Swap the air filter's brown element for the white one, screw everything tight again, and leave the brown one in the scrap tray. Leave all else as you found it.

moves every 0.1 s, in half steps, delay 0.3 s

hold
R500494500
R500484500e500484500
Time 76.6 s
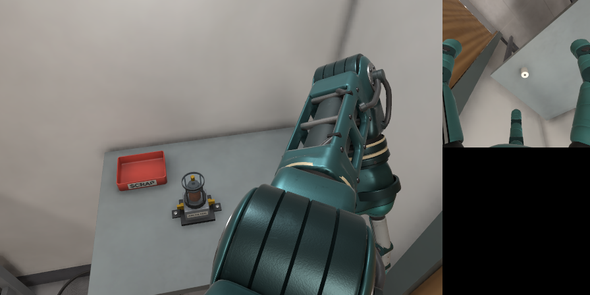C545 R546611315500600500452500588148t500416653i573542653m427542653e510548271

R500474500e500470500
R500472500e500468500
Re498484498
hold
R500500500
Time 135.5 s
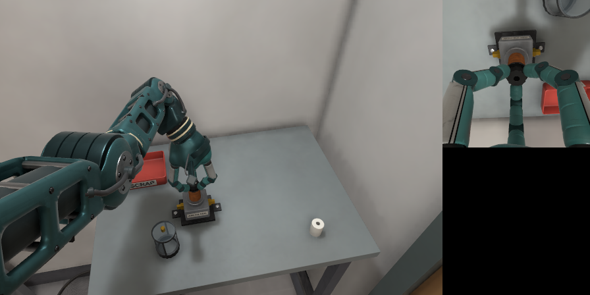C545 R481646367500600500407499537021t500482652i517510652m483510652e459570310

R498500500500402498500t500519490i475486484m525486484
R500500500500394500500t500518491i476486485
R500498498500388500500m524486485
R500496498500388500500t500517491i477487486
R498494498502388500500m523487485
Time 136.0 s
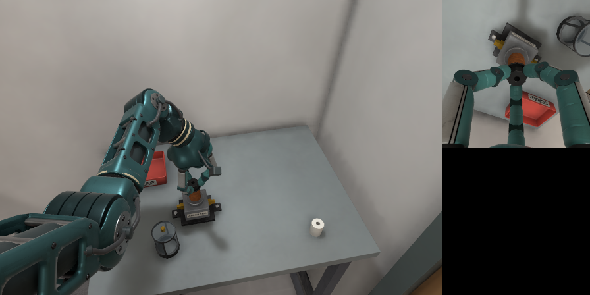C545 R481646367500600499407499464021t500483652i517510652m483510652e458586295

R500494498502406500500
R500496500502446500500
hold
hold
hold
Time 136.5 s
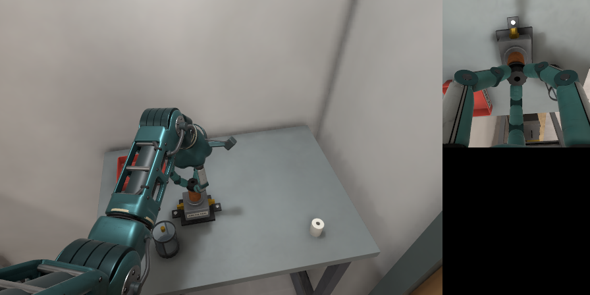C545 R481645367500600500462500408021t500483651i517510652m483510652e461592286

R515480492500506500500
R533460482500512500500
R561466470500522500500
R584488459500530500500
R597506455500534500500
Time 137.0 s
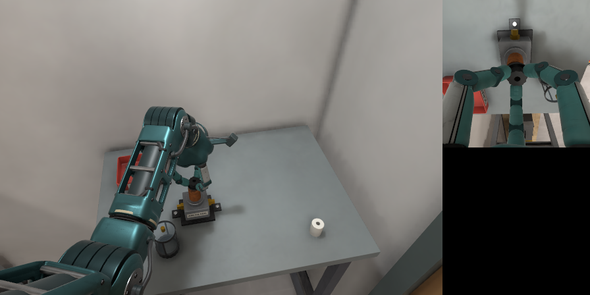C545 R484641366500600500461500408021t500483651i517510652m483510652e462593285

R596518459500532500500
R575548468498526500500
R550578477498518500500
R522598489
R506604497
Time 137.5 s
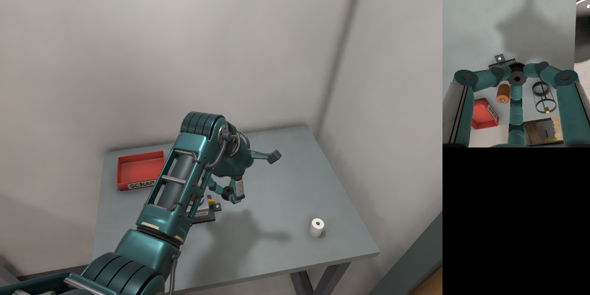C545 R504642356500600501440500420021t500483651i517510652m483510652e468594281

R498598500
R498586500
R500560502502500498500
R500536502
R498514502i476487485m524487485
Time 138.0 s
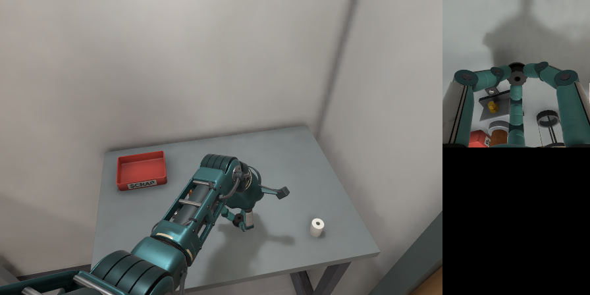C545 R509668353500600499435499424021t500483651i517510652m483510652e471592283

R498504500
hold
hold
Rt500508496i487493493m513493493
R498504498500502500500t500501500i499500500m501500500
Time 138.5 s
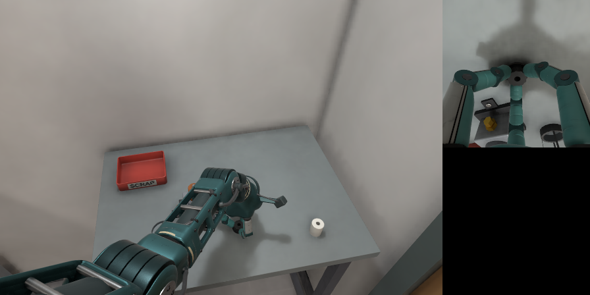C545 R509673354500600500435500424021t500483651i517510652m483510652e472591284

Rt500499500i501501500m499501500
Rt500499500i502501500m498501500
R498502500500502500500t500499499i502501500m498501500
Rt500498499i503502500m497502500
R500500500500502500500t500490500i508505500m492505500
R500494500t500487501i513507500m489506500
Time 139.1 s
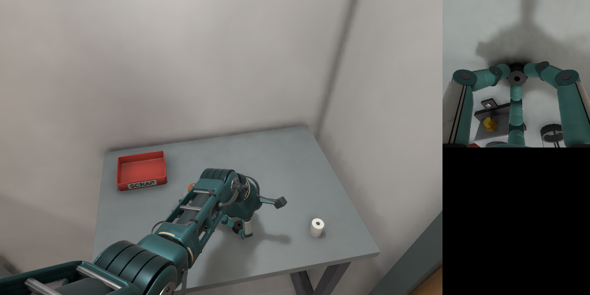C545 R509673354500600500434500424024t500481652i519511652m482511652e472592284

R500468500i508505500m492505500
R500438500i503502500
R500412500500498500500
R500398500t500499500
R496390501498496500500
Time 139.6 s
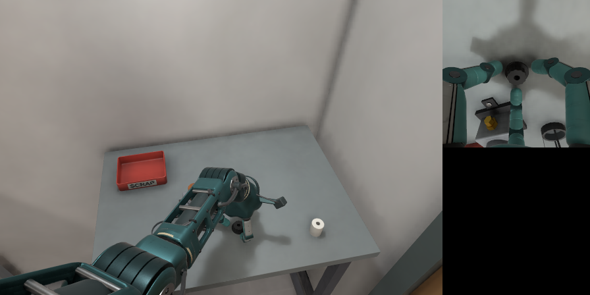C545 R509669354500600501433501425049t500468652i530517652m472516652e471593282

R487394506498494500500
R459418521498488502500
R429448535498482502500
R407478544498480500500
R401498547500478500500
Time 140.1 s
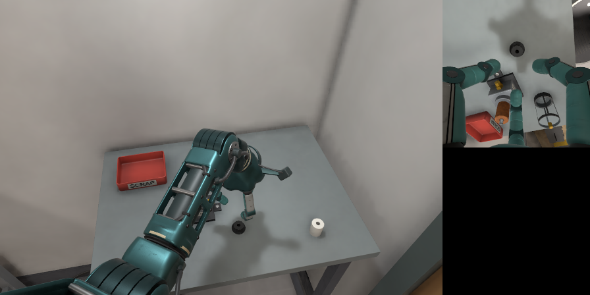C545 R508645354501600501436501424050t500467652i529517652m471517653e469594280

R409522542500480502500
R429544533500484502500
R459564519500490500500
R485566506
R500544500
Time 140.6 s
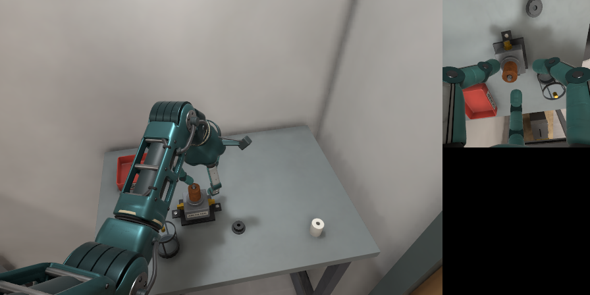C545 R484642365500600500451500413050t500467652i529517652m471517653e461592286

R502518498
hold
hold
Rt500503500i498499500m503499500
R500500500500502500500t500508500i493496500m507496500
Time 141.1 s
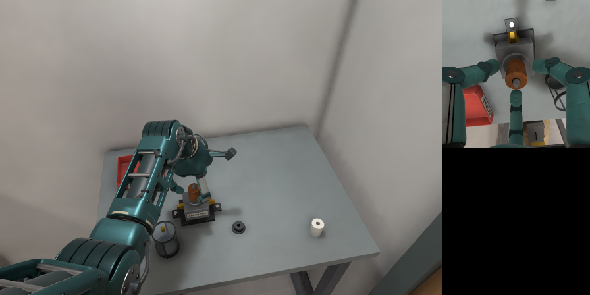C545 R481652367500600500454500411050t500467652i529517652m471517653e460592286

Rt500512500i490494500m510494500
R500498500500502500500t500511500i490494500m510494500
Rt500508497i490494496m511494496
R500500500500502500500t500501500i499499500m502499500
Rt500506498i493496497m508496497
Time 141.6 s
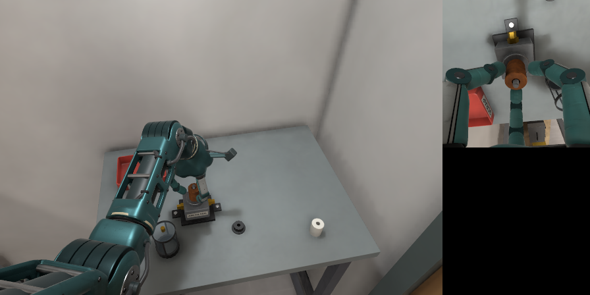C545 R481652367500600500453500412029t500478652i520512652m480512653e460592286

R500494500t500515494i483490491m518489490
R500466500t500524488i472484482m529483481
R498434502500498500500t500524487i472484481m529483480
R489412505500496500500t500521489i475485484m527484483
R476410511500492500500t500519490i477487486m525485485
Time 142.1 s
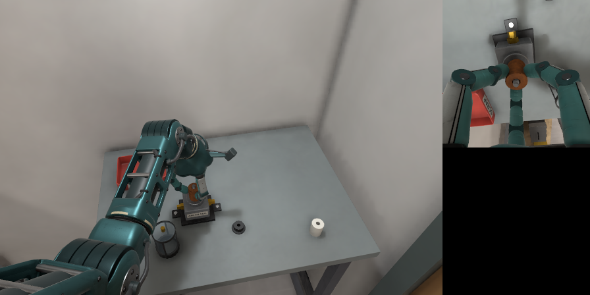C545 R481650367500600500452500412024t500481652i517510651m482510652e460592286

R446438529500486502500t500518491i478487487m523486486
R419474547500482502500t500517491i479488488m522487487
R404498555498480500500i480488488
R401500557500480500500t500516492i481489489m521487488
R402500555500478500500
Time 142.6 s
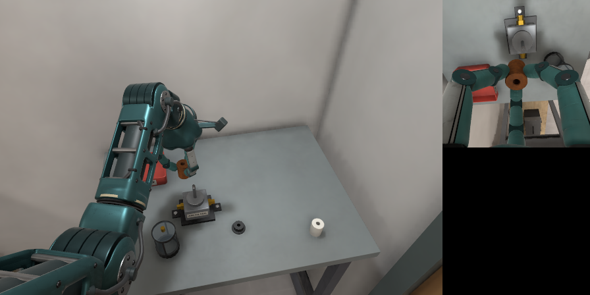C545 R471633372500600500460500408023t500481652i517510651m482510652e457589292

R404498551500480500500
R413498547502482500500
R428498541502484502500
R458500525
R485500510
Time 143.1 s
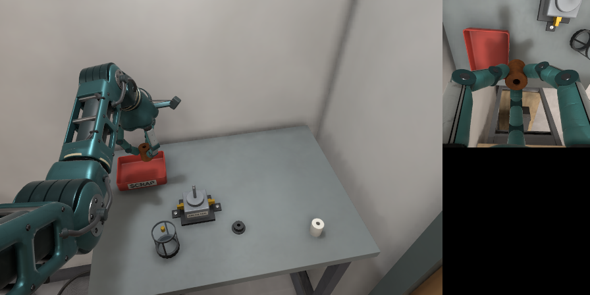C545 R446633386501600500477500403023t500480652i517510651m482510652e447578304

hold
hold
hold
hold
B504500500
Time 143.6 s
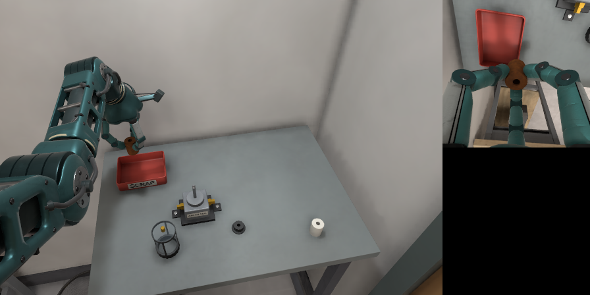C545 R441633390500600500481500402023t500480652i517510651m482510652e445574307

B515500500
B528500500
B531500500
B522500500
hold
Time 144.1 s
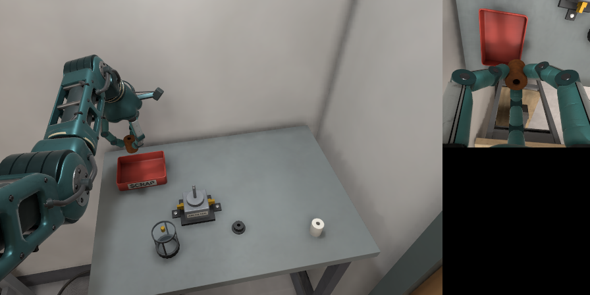C545 R439632393499600501481500402023t500480652i517510651m482510652e442574311

hold
hold
hold
hold
hold
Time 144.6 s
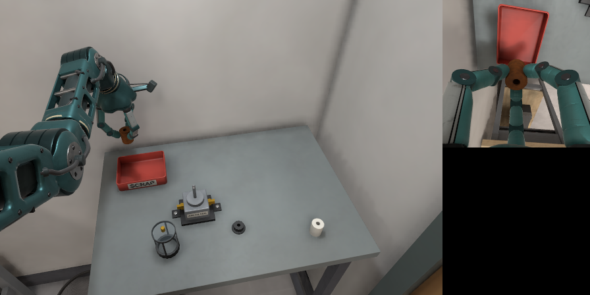C545 R435633399500600500481500402023t500480652i517510651m482510652e439574317

hold
hold
Rt500517492m521487488
Rm521486488
R500500498m521486488
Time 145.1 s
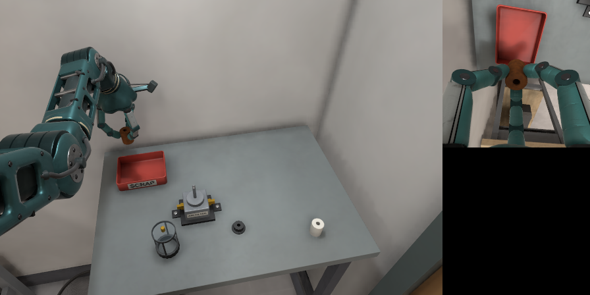C545 R435634400500600500481499402023t500480652i517510651m482510652e439574316

R497512504m521486488e500510500
R497528504i481489490m521487488e500524500
R500542502t500516492i482489490m520487488e500538500
R500550498m520487488e500544500
R500550498m520487488e500544500
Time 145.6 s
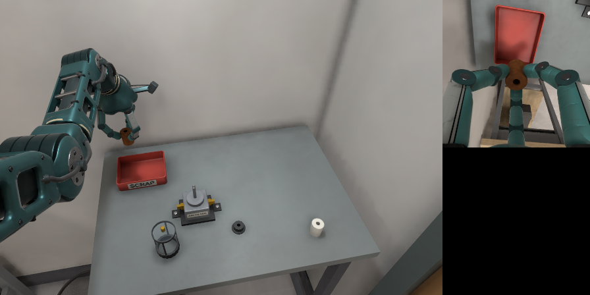C545 R435635399500600500481500402024t500480652i517510651m482510652e439575316

R500548500m520487488e500542500
R500544500m520487488e500542500
R500540500m520487488e500542500
R500538500m520487488e500542500
R500532500m520486488e500542500
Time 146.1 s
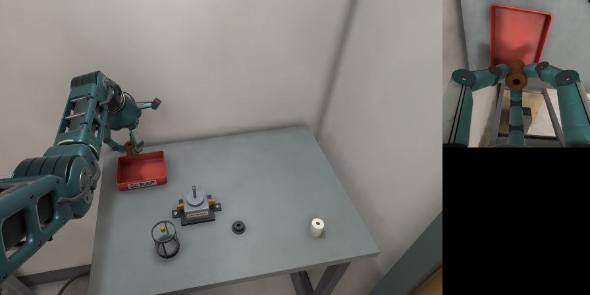C545 R435649399500600500481500402024t500480652i517510651m482510652e439587316

R500518500m520486488e500534500
Rm520486488
Rm520486488
Rm520486488
Rm520486488
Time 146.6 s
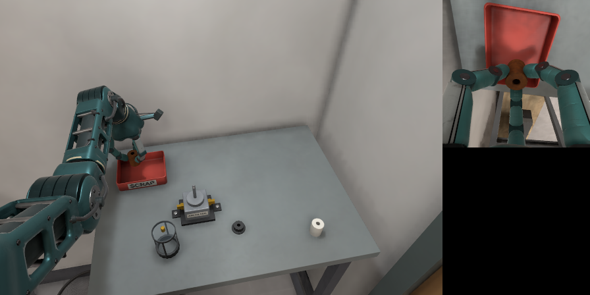C545 R435655399500600500481500402024t500480652i517510651m482510652e439596316

Rm520486488
R502518498m520486488
R503540496m520486488
R503552496m520486488
R500550500m520486488
R500540502m520486488
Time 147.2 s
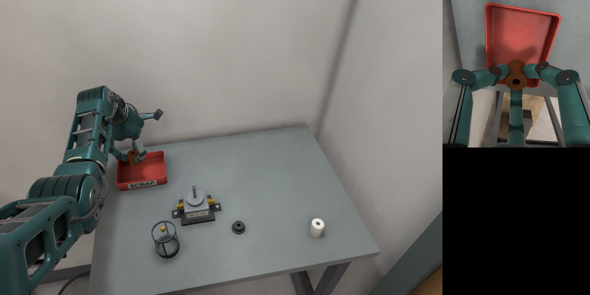C545 R435657399500600500481500402024t500480652i517510651m482510652e440596316

R500528500m520486488
R500516500m520486488
Rm520486488
Rm520486488
Ri482489490m520486488
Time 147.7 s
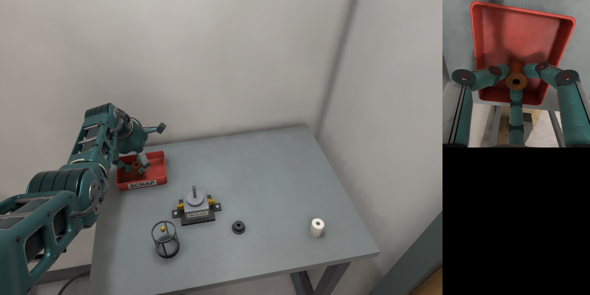C545 R436668399500600500481500402024t500481652i517510651m482510652e439594318

Rt500515493i484490491m518487489
Rt500507497i492495497m509494496
R500502500500502500500t500499500i500500501m500500501
Rt500499500i501500500m499500500
R500504500t500499500i501501500m499501500
R500504500500502500500t500498499i502501499m498501499
Rt500496500i503502500m497502500
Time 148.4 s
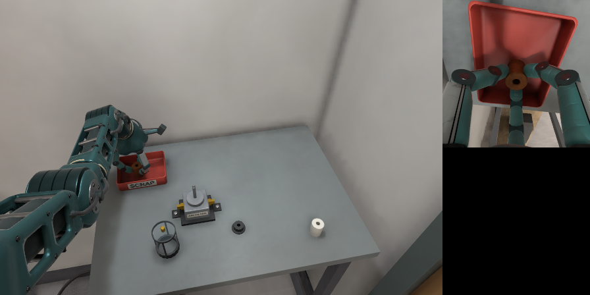C545 R436668399500600500480500402026t500479652i518511652m481511653e439594318

R500500500500502500500t500490500i509505500m492505500
R500498500t500491501
R500472500
R500436500t500497500
R500402500500498500500
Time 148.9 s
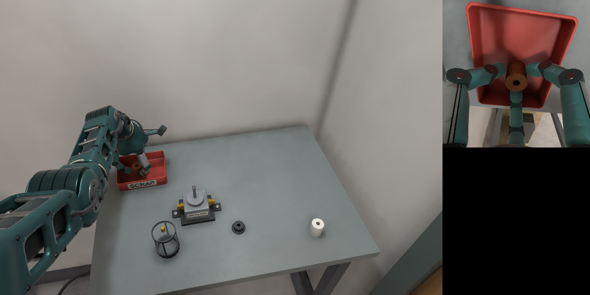C545 R436668399500600500479500402041t500471652i524514652m475514653e439594318

R504382499
R532394486498504500500
R571424471498512500500i501500500
R602460459498520500500
R619484454498524500500
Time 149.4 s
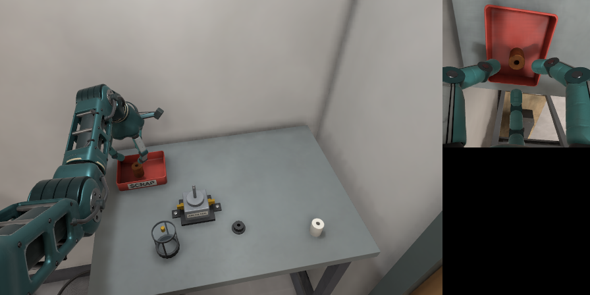C545 R436647399500600501480501402049t500467652i528516652m471516653e441597316

R624498452498526500500
R624502452498526500500
R620502452498526500500
R620500452498526500500
R622500452500526500500
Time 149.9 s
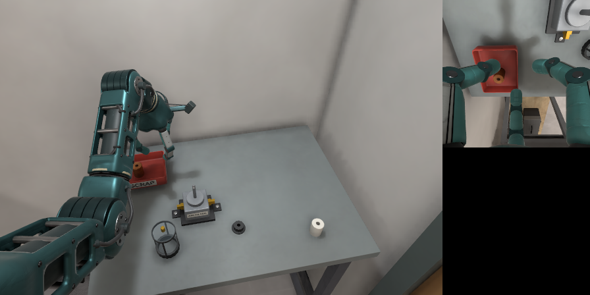C545 R464640388499600501461500408050t500467652i529517652m471516653e453605309

R622500452500526498500
R621500454498526498500
R621498454498526500500
R621500454500526500500
R620500452500526498500
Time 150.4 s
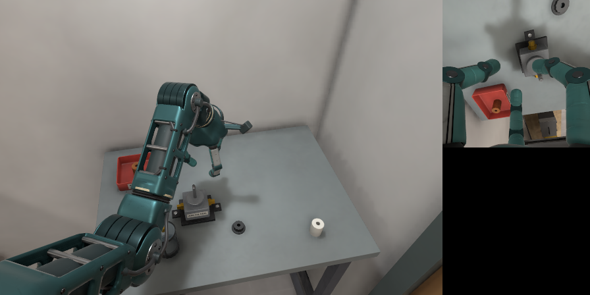C545 R495640375499600500441500419050t500467652i529517652m471516653e466607303

R620500452500526498500
R620500452500526498500
R621500454500526500500
R619500454500526500500
R615514455500524498500
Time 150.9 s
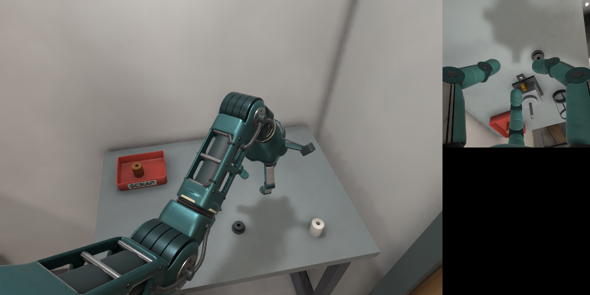C545 R526640363499600500424500435050t500467652i529517652m471516653e481604299

R605534458500522498500
R571560471500516498500
R534578488
R506564499
R498530502
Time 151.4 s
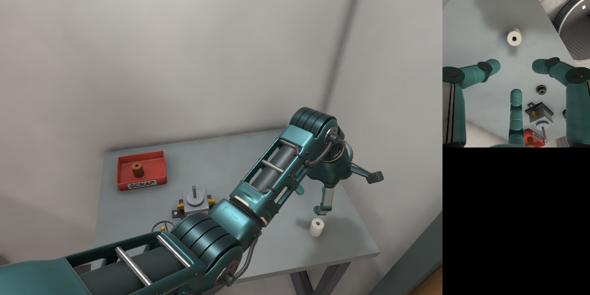C545 R556644351499600500412499453050t500467652i529517652m471516653e495596297

hold
hold
hold
hold
hold
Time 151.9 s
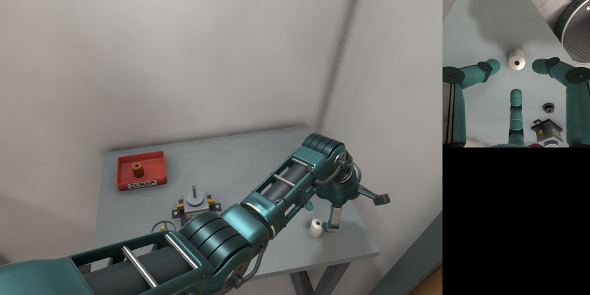C545 R558655351500600500411500455050t500467652i529517652m471516653e495596296

R497500504
hold
hold
hold
R500528498t500503500i497499500m502499500
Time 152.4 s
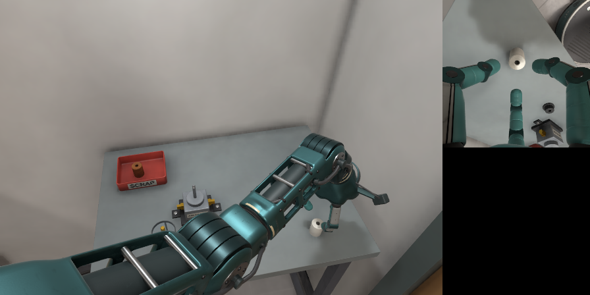C545 R558655351500600501411500455050t500467652i529517652m471516653e495596297

R500556498t500506498i492496498m509495497
R500568498t500501500i499499500m502499500
R500558500t500505499i494497498m506496498
R500536500t500512496i486492494m514492494
R500514500t500499501i502501501m498501501
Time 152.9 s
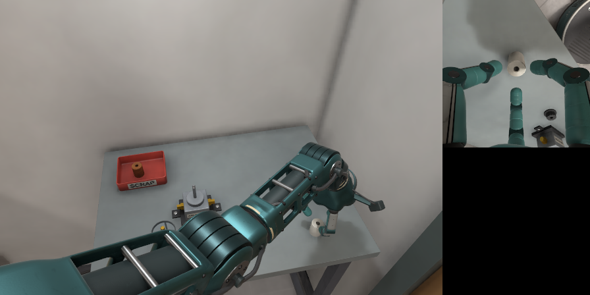C545 R558664351499600500411500455040t500471651i524514651m476514651e495595297

Rm493504503
Rt500492503i509505504m490506504
Rt500497501i504502502m496503501
Ri501501500
Rt500507500i495497500m507496500
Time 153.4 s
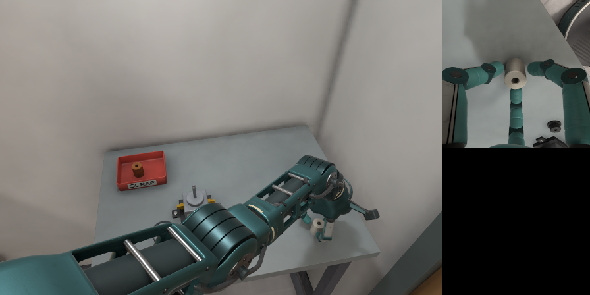C545 R558668351500600501411500455040t500471652i524514652m476514652e496593298

Rt500512500i490494500m510494500
R500500500500502500500t500509497i488493496m511493496
Rt500502499i498499499m502499499
R500500502500502500500t500503499i497498499m504498499
Rt500513496i486492494m515491494
R498500500500502500500t500524489i472484483m528483482
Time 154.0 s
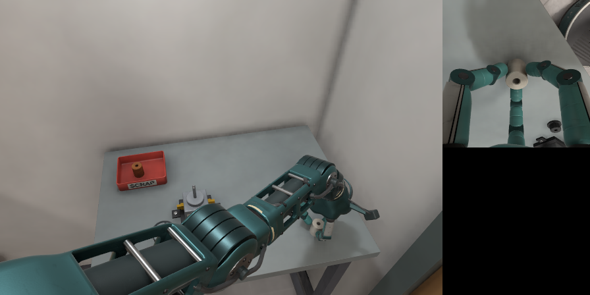C545 R558669351500600501411500455027t500478652i519511652m482511652e496593298

Rt500530482i464479472m536479471
R500490500t500526485i468481477m532481476
R502470500t500522488i471483481m529483480
R500456500500498500500t500520490i474485483m526485483
R498452498500496500500t500518491i475486485m525486485
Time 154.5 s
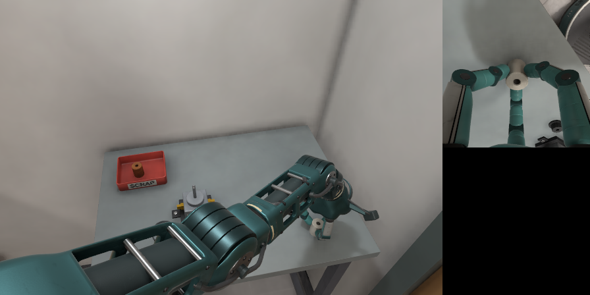C545 R558669351500600500410500456023t500481651i518510652m483510652e496593298

R498462498i476486486m524486485
R500480500t500517491i477487486m523487486
Rt500516492i478487487m522487487
hold
Ri479488488
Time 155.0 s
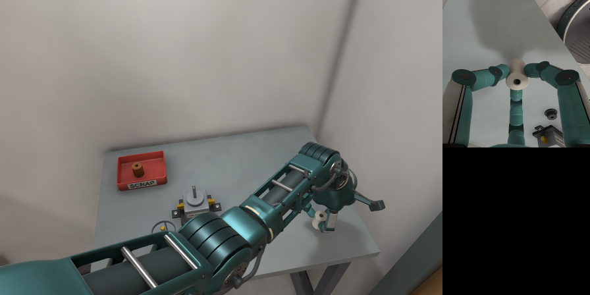C545 R558659351500600501411500455023t500481652i518510652m483510652e495596296

R500496500m521488488
R498482500e500482500
R498466500t500515493e500464500
R500452500e500452500
R500446498e500454500
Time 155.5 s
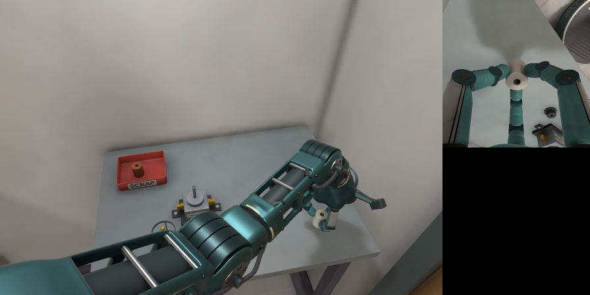C545 R558659351500600501411500455023t500481652i518510652m483510652e495596297

R500444500e500454500
R500448500e500454500
R498454500e500454500
R498458500i480489489m520489488e500454500
R500466500e502452502
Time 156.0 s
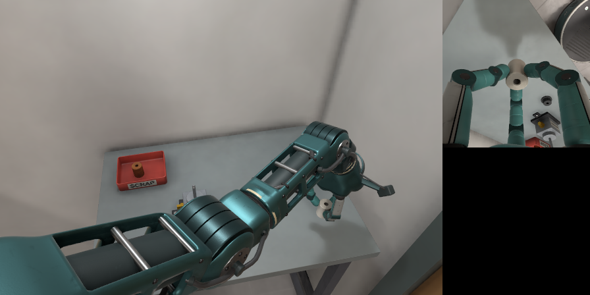C545 R558645351500600501411500455023t500481652i518510652m483510652e495583296

R500480500e502466502
hold
hold
R500498500
hold
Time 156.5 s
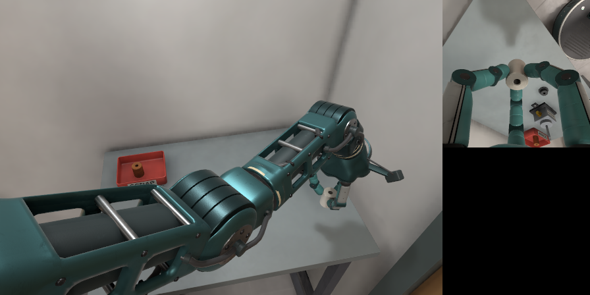C545 R558637351500600501411500455024t500481652i518510652m483510652e495574297

hold
B495500500
B485500500
B475500500
B475500500
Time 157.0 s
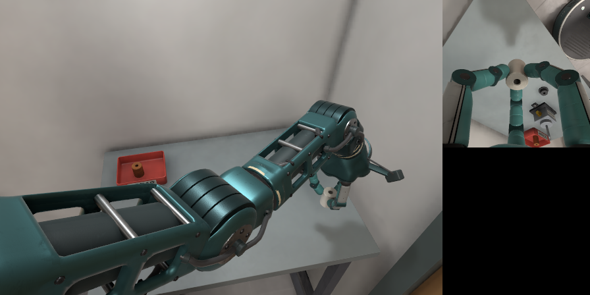C545 R558637351500600501411500455024t500481652i518510652m483510652e495574296

B485500500
hold
hold
hold
hold
